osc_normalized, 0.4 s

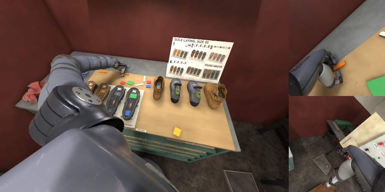R 422 -421 364, 0 0 -100, 91 -42 0, 96, tips 15 -12 123, 21 106 124, 4 106 125, -13 107 122, -28 104 102. L 486 669 9, 0 0 -100, -87 -50 0, 12, tips 17 -28 106, 17 -67 108, 6 -43 74, -10 -40 66, -22 -39 60. Base. Head 45 53. Camera 102 52 643, 42 42 -80, 70 -71 0

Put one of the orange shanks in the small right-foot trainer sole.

[0.000, 0.000, 0.000, 0.000, 0.000, 0.000, -1.00, 0.000, 0.000, 0.000, 0.000, 0.000, 0.000, 0.000, 0.000, 0.000, 0.000, 0.000, 0.000, 0.000, 0.000, 0.000, 0.000, 0.000, 0.000, 0.000, 0.000, 0.000, 0.89, 0.000, -0.032, 0.000, 0.000, 0.035, -0.001, 0.000, 0.000, 0.000, 0.000, 0.000, 0.000, 0.000, 0.000, 0.000, 0.000, 0.000, 0.000, 0.000, 0.000]
